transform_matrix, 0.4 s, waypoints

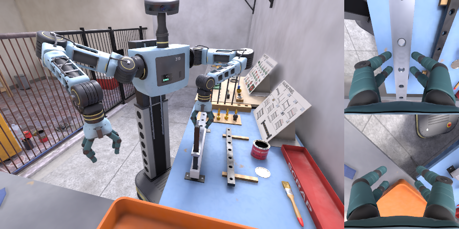R 272 -459 229, 0 1 -100, 18 98 0, 59, tips 19 -38 131, 19 37 131, -19 37 131, -19 -37 131. L 315 25 161, 1 -4 -100, 83 56 -1, 39, tips 19 27 130, 19 -28 131, -19 -28 131, -19 27 131. Base. Camera 784 -570 618, -67 57 -47, 66 75 -3
right matrix: -0.983 0.181 -0.001 0.272 0.181 0.983 0.005 -0.459 0.002 0.005 -1.000 0.229; gripper: 0.059; thumb: 0.019 -0.038 0.131; index: 0.019 0.037 0.131; middle: -0.019 0.037 0.131; ring: -0.019 -0.037 0.131
left matrix: -0.556 0.831 0.010 0.315 0.830 0.556 -0.037 0.025 -0.036 -0.012 -0.999 0.161; gripper: 0.039; thumb: 0.019 0.027 0.130; index: 0.019 -0.028 0.131; middle: -0.019 -0.028 0.131; ring: -0.019 0.027 0.131
base: 0.000 0.000 0.000

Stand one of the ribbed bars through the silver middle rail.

right matrix: -0.983 0.181 0.000 0.272 0.181 0.983 0.004 -0.459 0.001 0.003 -1.000 0.230; index: 0.019 0.038 0.131; middle: -0.019 0.038 0.131; ring: -0.019 -0.038 0.131
left matrix: -0.556 0.831 0.011 0.314 0.830 0.556 -0.037 0.025 -0.036 -0.012 -0.999 0.161; gripper: 0.053; thumb: 0.019 0.034 0.131; index: 0.019 -0.034 0.131; middle: -0.019 -0.035 0.131; ring: -0.019 0.034 0.131
